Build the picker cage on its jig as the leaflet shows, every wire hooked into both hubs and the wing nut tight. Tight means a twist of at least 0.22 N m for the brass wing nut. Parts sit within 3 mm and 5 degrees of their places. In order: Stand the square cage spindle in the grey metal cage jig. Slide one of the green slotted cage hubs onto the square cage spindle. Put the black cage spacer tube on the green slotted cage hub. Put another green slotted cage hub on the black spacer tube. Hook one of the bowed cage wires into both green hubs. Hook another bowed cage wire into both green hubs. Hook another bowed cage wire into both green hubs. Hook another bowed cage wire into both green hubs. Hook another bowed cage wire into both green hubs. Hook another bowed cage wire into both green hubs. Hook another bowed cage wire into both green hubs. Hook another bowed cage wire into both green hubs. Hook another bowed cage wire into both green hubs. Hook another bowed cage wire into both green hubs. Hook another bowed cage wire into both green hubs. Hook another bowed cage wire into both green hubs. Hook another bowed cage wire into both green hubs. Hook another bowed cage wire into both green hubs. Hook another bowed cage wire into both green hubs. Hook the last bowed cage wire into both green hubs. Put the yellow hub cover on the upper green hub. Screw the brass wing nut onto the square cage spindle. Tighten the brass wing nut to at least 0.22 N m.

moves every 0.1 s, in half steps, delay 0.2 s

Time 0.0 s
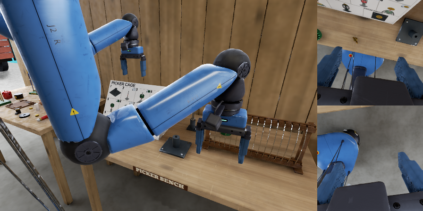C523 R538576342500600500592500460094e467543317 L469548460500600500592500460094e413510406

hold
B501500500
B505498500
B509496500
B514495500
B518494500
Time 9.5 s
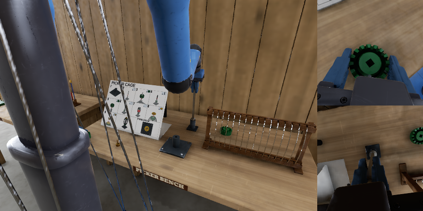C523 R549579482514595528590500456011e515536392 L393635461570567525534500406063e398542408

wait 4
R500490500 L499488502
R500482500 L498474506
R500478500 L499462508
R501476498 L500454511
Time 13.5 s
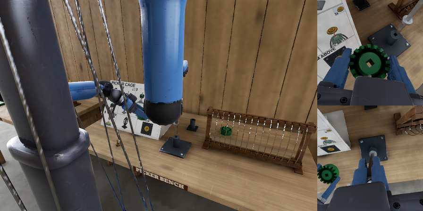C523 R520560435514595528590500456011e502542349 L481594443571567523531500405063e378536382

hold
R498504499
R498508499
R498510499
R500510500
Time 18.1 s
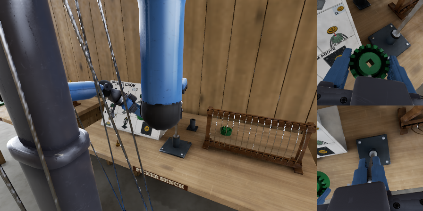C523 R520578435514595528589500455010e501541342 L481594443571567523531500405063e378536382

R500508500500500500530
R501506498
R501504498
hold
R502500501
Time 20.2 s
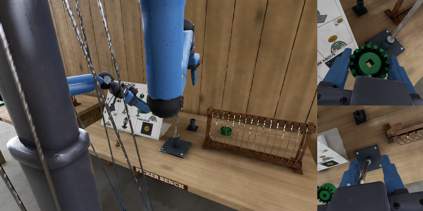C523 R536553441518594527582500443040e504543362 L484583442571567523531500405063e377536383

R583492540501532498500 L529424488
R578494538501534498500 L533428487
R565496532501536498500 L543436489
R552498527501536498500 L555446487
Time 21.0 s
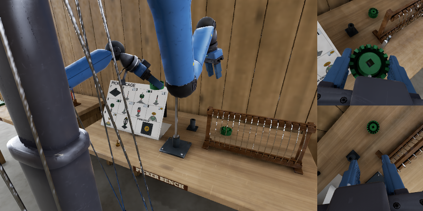C523 R568551456531594516545500411040e518538387 L501553437571567523531500405063e389541397

R538500519500536500500 L559496491
R536500519500536500500 L550506494
R536498519500534500500 L538510498
R534498518500532500500 L524508499
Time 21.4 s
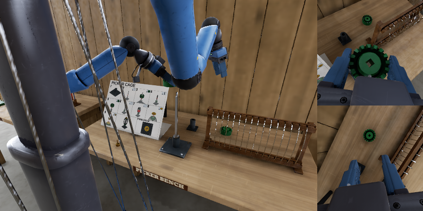C523 R577551460534594506518500402040e523533395 L515551434571567523531500405063e403543402

R527500513500526500500 L512504498
R522500509500520500500 L503500499
R517500507500514500500
R509498504501510498500
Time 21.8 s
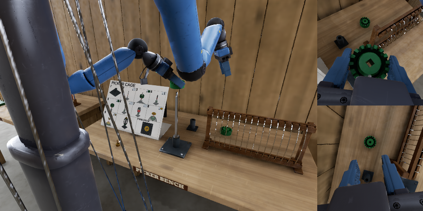C523 R584551464534594497494499400040e528528402 L522553434571567523531500405063e408543403

R504498501
R499500502502502501500
hold
hold
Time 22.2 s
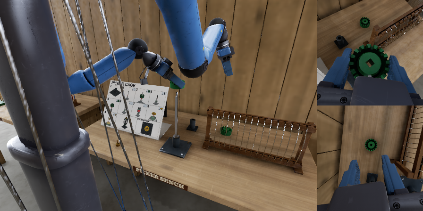C523 R587551465534594495486500401040e530526405 L522553434571567523531500405063e408543403

L499506497
L497514497
L497518497
R500498500 L497516497
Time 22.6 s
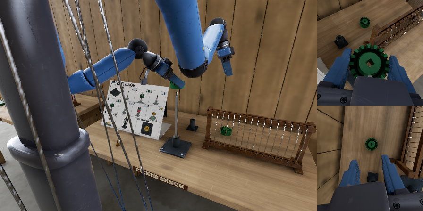C523 R587551465533594495485500401040e530526405 L521553434571567523531500405063e407543403

L498514499
L500514500
L500514500
L500514500
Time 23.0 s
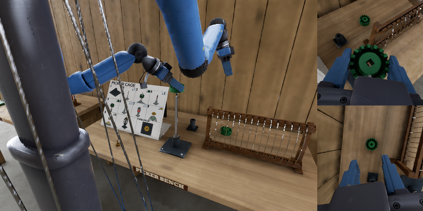C523 R587551466534594495485500401040e530526405 L521557433571567523531500405063e405543403

L500514500
L500514500
L498512499
L499510497
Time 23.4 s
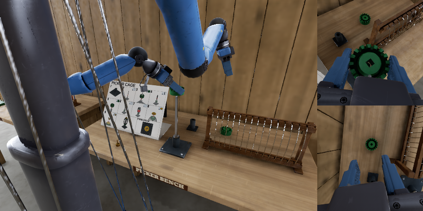C523 R587551466533594495485500401040e530526405 L521561434571567523531500405063e405543402

L501508498
L502508501
L500508500
L500506500
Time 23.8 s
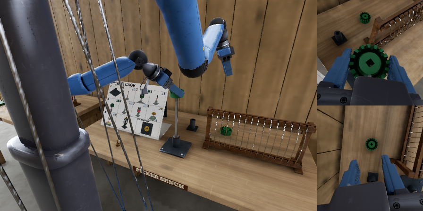C523 R587551466534594495485500401040e530526405 L521563433571567523531500405063e404543402

L500504500
L500504500
L500506500
L498508499
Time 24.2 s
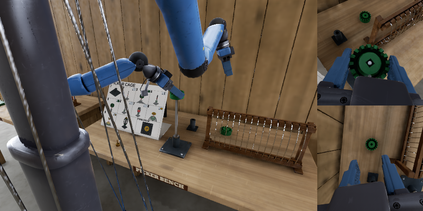C523 R587551466534594495485500401040e530526405 L521565433571567523531500405063e404543402

hold
hold
hold
L500506500
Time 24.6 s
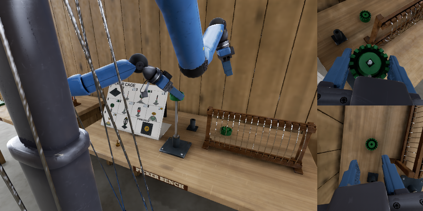C523 R587551466534594495485500401040e530526405 L521566433571567523531500405063e403543402

L500514500
L500518500
L500516500
L500516500
L500518500
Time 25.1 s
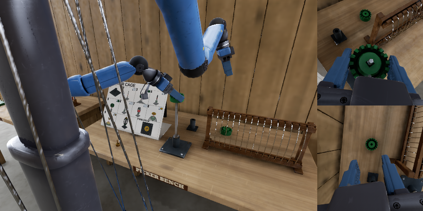C523 R587551466534594495485500401040e530526405 L521569434571567523531500405063e403543402

L498524499
L498530499
L500534500
L500538500
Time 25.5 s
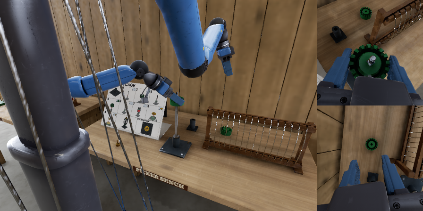C523 R587551466534594495485500401040e530526405 L521574434571567523531500405063e402543402

L501538498
L499538497
L499538497
L499538497
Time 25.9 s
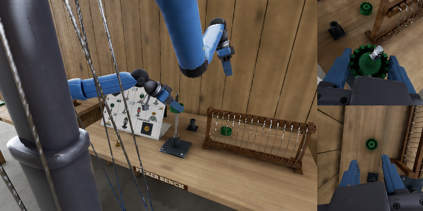C523 R587551466534594495485500401040e530526405 L521582434571567523531500405063e402543402

L500538500
L500540500
L500540500
L502538501
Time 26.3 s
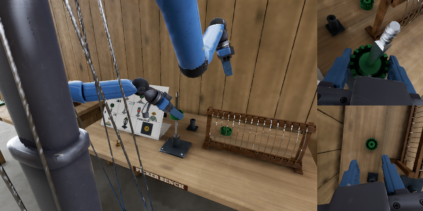C523 R587551466534594495485500401040e530526405 L521591433571567523531500405063e402543402

L502538501
L501538498
L501538498
L500538500
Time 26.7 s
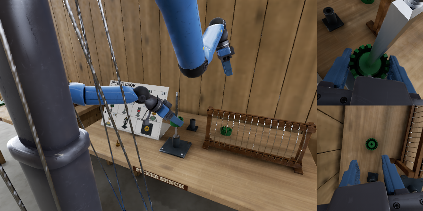C523 R587551466534594495485500401040e530526405 L521600434571567523531500405063e404543402

L500538500
R501500498 L503538499
L503530499
L501520498
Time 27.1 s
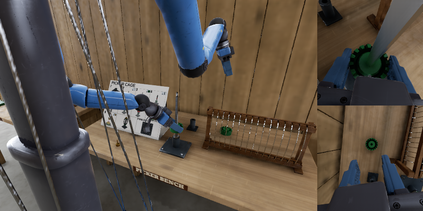C523 R587551466534594495485500401040e530526405 L521609434571567523531500405063e406543403

L501514498
L501510498
L501506498
L501506498
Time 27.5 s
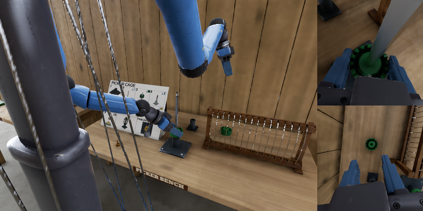C523 R587551465534594495485500401040e530526405 L521614434571567523531500405063e409543403

L501508498
L501508498
L503504499
hold
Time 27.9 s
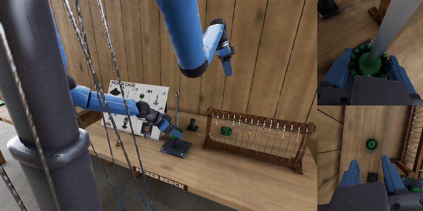C523 R587551465534594495485500401040e530526404 L521616434571567523531500405063e409543404

hold
hold
R502506501500500500540 L501502498500500500521
R502512501500500500540
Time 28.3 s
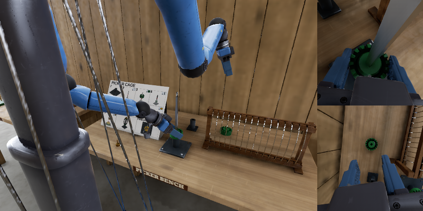C523 R587551465534594495485500401040e530526405 L521616434571567523531500405063e409543404

R502514501500500500540
R503516499500502500540
R503520499500502500540 L500498500
R504520501500500500528 L496492499
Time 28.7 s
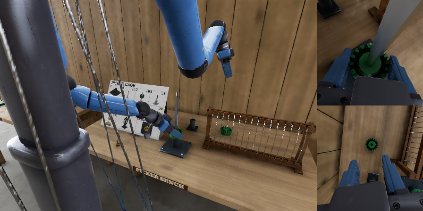C523 R587554466534594495485500401049e530527404 L521616433571567524531500405072e409543404

R502518501500500500500 L485486494
R500518500500502500500 L477478493
R500518500 L473474491
R500518500 L471472491
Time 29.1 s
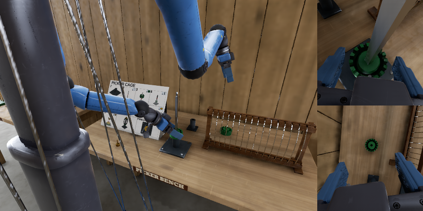C523 R588558466533594494484500401084e529527403 L519614433571567523531500405084e407543403

R500520500 L469468492
R500520500500502500500 L467462496
R501518498 L463452507499502502500
R500518500 L458442520498504506500
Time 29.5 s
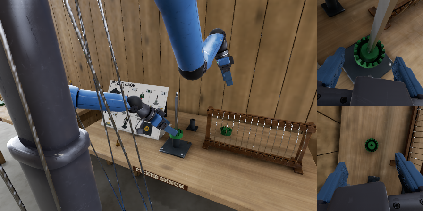C523 R588563466533594494483500401084e529528403 L513607431571567523531500405084e398543401

R502518501 L452434528498506506500
R502520501500502500500 L450428534498506506500
R503520499 L451428536499506508500
R502518501 L454430540499506508500
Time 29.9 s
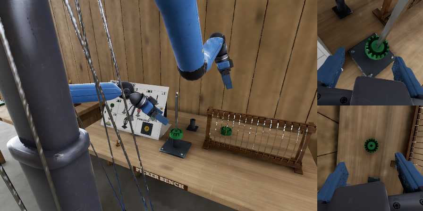C523 R588567466533594494483500402084e529528402 L503593436569570520528500404084e389541397

R503520499 L457430543499506508500
R502520501502502501500 L461428549499506508500
R502520501 L469430556499508508500
R502518501 L481434564499510508500
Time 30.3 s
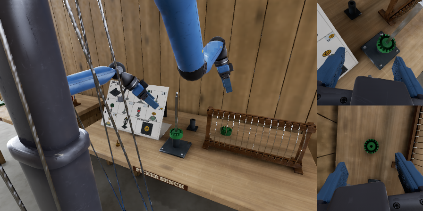C523 R589572466533594494482500402084e529528402 L492577444566574515523500403084e387540391

R502518501 L493438572499510508500
R502520501499502502500 L500444580499512508500
R502520501 L510454584500512506500
R499520502 L518462585500512506500
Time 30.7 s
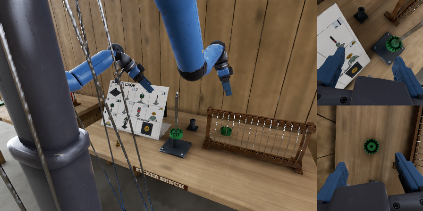C523 R589576466533594494481500402084e529529402 L488563459563577510515500401084e398542396

R500520500 L520464584500514506500
R500518500500502500500 L520464584500514506500
R501518498 L520470584500514506500
R501518498 L522480586502516505500
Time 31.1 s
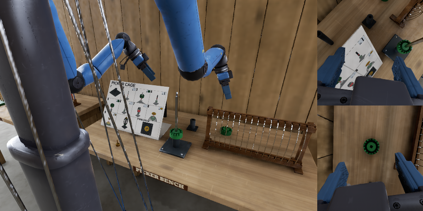C523 R589581466532594493480500402084e529528402 L492554477560580502504500400084e413542414

R502518501 L519494587502516505500
R502518501500502500500 L517506587500518504500
R502518501 L517520587500520504500
R500518500 L515534586500518504500
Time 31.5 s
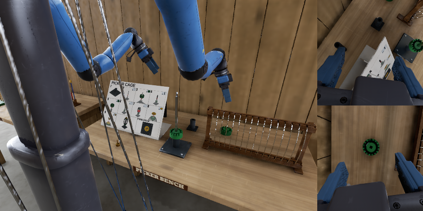C523 R590585466532594493479499402084e529528402 L497551497556583495491500400084e424535434

R500518500 L513542576501518503500
R500518500500502500500 L510544566504516501500
R502518501 L508540555504512501500
R502516501 L506532543501510503500
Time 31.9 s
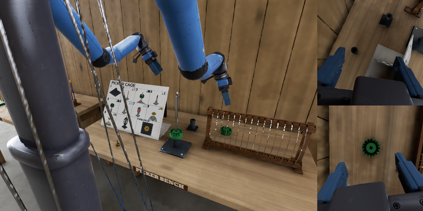C523 R590589466532594492478499402084e530528402 L500559515553584486476499403084e431524451

R503514499502500501500 L505522530501508503500
R500512500 L503514519502504501500
L501508509
hold
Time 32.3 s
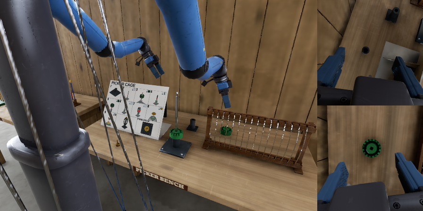C523 R590593467532595492477500403084e530527403 L502565523550585482468499405084e435514462

hold
R501500498
hold
R500508500e500508500 L502508501e500508500
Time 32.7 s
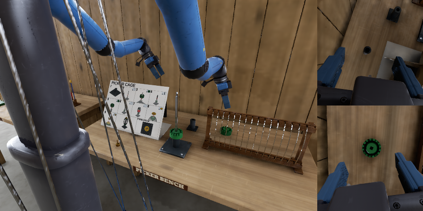C523 R590593467531595493477500403084e530527403 L501566524551585483469500405084e436512463

R500522500e499522502 L500522500e500522500
R500536500e499534502 L500536500e500536500
R500548500e501540503 L500548500e500540500
R500550500e501540503 L500550500e500540500
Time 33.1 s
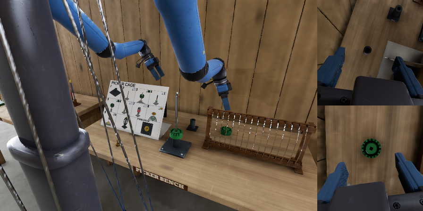C523 R590597466531595493477500403084e530529403 L502570524550585483469500405084e436515463

R500542500e500540500 L500542500e500540500
R498538499e500540500 L500538500e500540500
R499538497e500540500 L500538500e500540500
R499538497e500540500 L498538499e500540500
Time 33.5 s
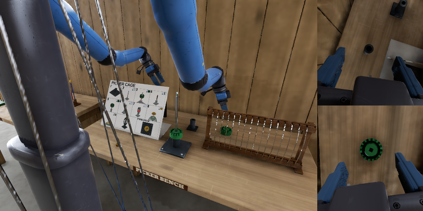C523 R590608467531595493477500403084e530538404 L502580524551585483469500405084e436524463

R500536500e500540500 L498536499e500540500
R500530500e500540500 L500530500e501540498
R500518500e500534500 L501520498e501534498
L501506498
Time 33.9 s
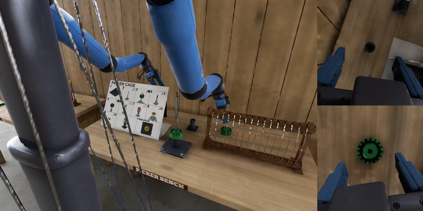C523 R590616466531595493477500403084e530547403 L501589524550585483469500405084e436532463

hold
hold
hold
hold
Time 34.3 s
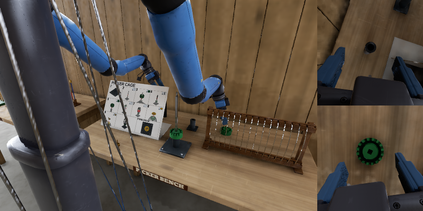C523 R590618466531595493477500403084e530551403 L502590524551585483469500405084e436537463

R503510499 L503508499500500500460
R505518498 L507518499
R510524497 L510524496
R512528498 L513528494
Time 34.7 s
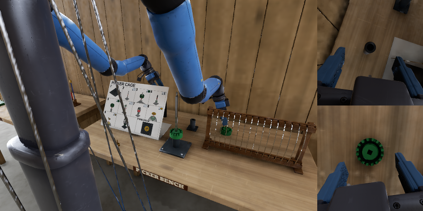C523 R590619466531595493477500403084e530551403 L502592524550585483469500405084e436537463

R510530497 L513530494
R509530499 L513530494
R509530499 L513530494
R510530497 L512528496
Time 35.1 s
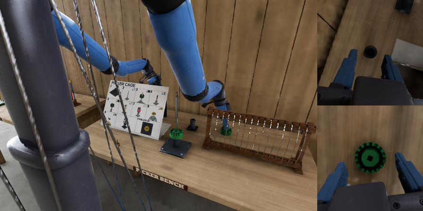C523 R593625466531595492477500403084e532549405 L505598523550585483469499405044e437535464

R510530497 L510526496
R510528497 L510522496
R509522499 L510516497
R505518498 L508512497
